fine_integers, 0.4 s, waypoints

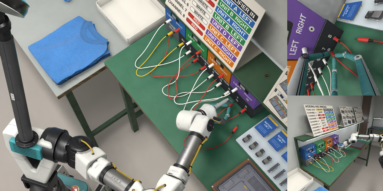R 539 -700 32, 66 -41 -63, -49 40 -77, 13, tips 0 -24 200, 7 1 197, -7 1 198. Base. Camera -341 -785 1829, 41 22 -89, 33 -94 -9
53893,-69965,3216,-11267,22235,-10108,1280,0,-2419,19979,718,86,19740,-693,79,19754,0,0,0

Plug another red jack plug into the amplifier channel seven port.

54906,-70727,3270,-11252,22197,-10157,1678,0,-2423,19976,-969,-201,19102,980,-145,19109,-5,-5,-2
